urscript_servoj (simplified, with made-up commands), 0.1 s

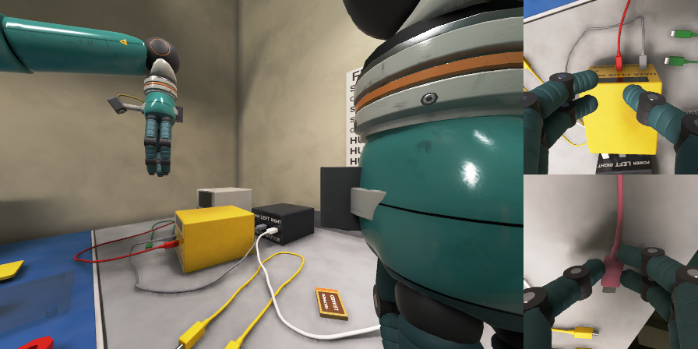R joints 116 30 -77 125 92 -85 -75, 279 39 58, 0 0 -100, -96 -27 0, 10, tips 0 -13 145, 12 13 146, -12 15 147. L joints 137 121 -96 119 -67 102 90, 336 427 200, -5 -7 -100, 46 88 -9, 20, tips 0 19 145, 12 -18 146, -12 -18 146. Torso joints 405. Base. Head 36 0. Camera 172 53 186, 81 59 0, 59 -81 0
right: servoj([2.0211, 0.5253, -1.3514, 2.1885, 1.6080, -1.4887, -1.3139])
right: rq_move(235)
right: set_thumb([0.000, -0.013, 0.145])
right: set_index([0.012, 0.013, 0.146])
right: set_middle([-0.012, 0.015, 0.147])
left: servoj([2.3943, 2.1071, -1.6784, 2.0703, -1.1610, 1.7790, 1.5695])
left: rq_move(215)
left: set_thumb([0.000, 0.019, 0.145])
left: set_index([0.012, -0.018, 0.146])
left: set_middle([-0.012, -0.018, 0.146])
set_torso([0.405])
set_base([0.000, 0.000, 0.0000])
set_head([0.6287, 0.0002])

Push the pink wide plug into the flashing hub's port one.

right: servoj([2.0310, 0.5584, -1.3312, 2.1675, 1.6387, -1.5002, -1.2021])
right: rq_move(255)
right: set_thumb([0.000, -0.005, 0.142])
right: set_index([0.012, 0.008, 0.145])
right: set_middle([-0.012, 0.007, 0.144])
left: set_thumb([0.000, 0.020, 0.145])
set_head([0.6269, 0.0002])
